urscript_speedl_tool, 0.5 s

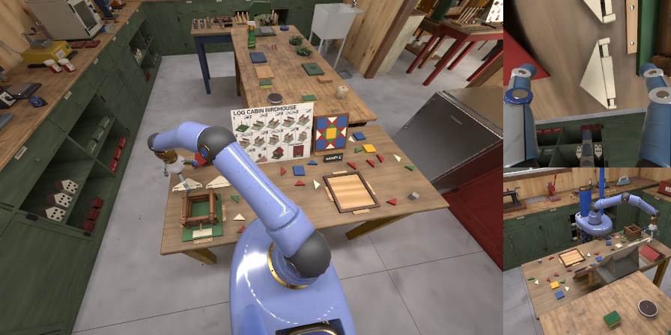R -333 705 442, 3 100 6, -56 6 -83, 142, tips 0 -86 144, 76 44 143, -77 45 142. Base. Head -8 55. Camera 770, 0 82 57, 100 0 0

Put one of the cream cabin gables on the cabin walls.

speedl(in_tool([0.012, 0.011, -0.001, -0.04, 0.10, 1.83]), a=5)
rq_move(35)
set_thumb([0.000, 0.015, 0.001])
set_index([-0.031, -0.018, 0.002])
set_middle([0.030, -0.017, 0.003])
set_base([0.000, 0.000, 0.000])
set_head([0.00, 0.00])
